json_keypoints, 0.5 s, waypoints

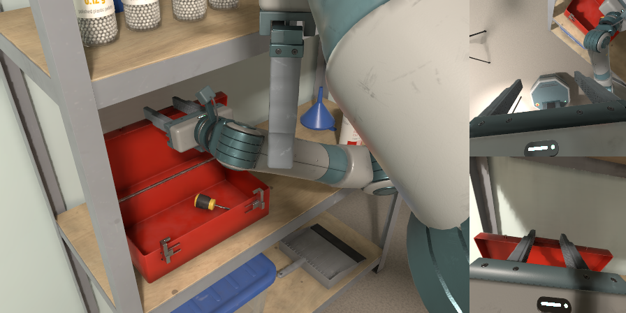R 847 -430 888, 69 -71 -13, -71 -70 0, 60. L 600 -53 1091, 0 0 -100, 0 -100 0, 128. Camera 608 364 1336, 9 -81 -58, -100 -10 -1
{"right": {"points": [763.2, -344.7, 903.5, 875.1, -401.6, 887.7, 818.1, -457.6, 887.7]}, "left": {"points": [600.8, -53.0, 1210.9, 600.5, -126.7, 1090.7, 600.5, 21.3, 1091.0]}}

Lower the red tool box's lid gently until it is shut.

{"right": {"points": [708.7, -289.0, 879.3, 819.6, -347.5, 867.6, 765.0, -401.0, 868.0]}, "left": {"points": [600.6, -52.9, 1210.9, 600.4, -126.7, 1090.7, 600.4, 21.3, 1091.0]}}
